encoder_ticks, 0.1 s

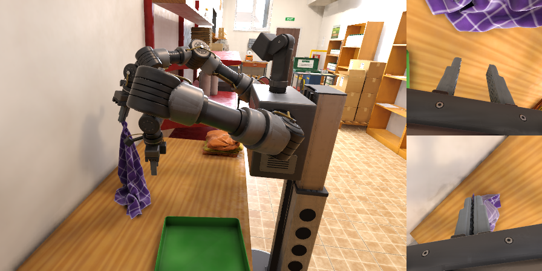R joints 124 -8 -124 61 -62 30 14, 673 -17 1092, 34 3 -94, -48 -85 -20, 2. L joints 115 28 -113 116 -58 13 10, 485 137 960, 4 -21 -98, 18 -96 21, 40. Torso joints 681. Base. Camera 224 930 1414, 10 -93 -36, -99 -12 4
3461,1962,632,2745,1343,2385,2202,2,3358,2362,761,3367,1385,2196,2162,40,681,0,0,2048

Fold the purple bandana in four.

3460,1961,636,2742,1347,2387,2199,0,3347,2360,772,3376,1379,2168,2276,40,682,0,0,2048
